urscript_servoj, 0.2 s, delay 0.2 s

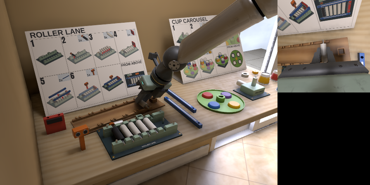R joints 29 63 43 91 -72 16 -131, 718 50 27, 49 25 -83, 12 -97 -22, 19. Torso joints 535. Base. Camera 106 378 425, 78 -41 -47, -46 -89 1
servoj([0.5082, 1.0969, 0.7483, 1.5915, -1.2636, 0.2803, -2.2839])
rq_move(212)
set_torso([0.535])
set_base([0.000, 0.000, 0.0000])

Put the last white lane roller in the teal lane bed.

servoj([0.5232, 1.0843, 0.7728, 1.5978, -1.2444, 0.3007, -2.3046])
rq_move(233)
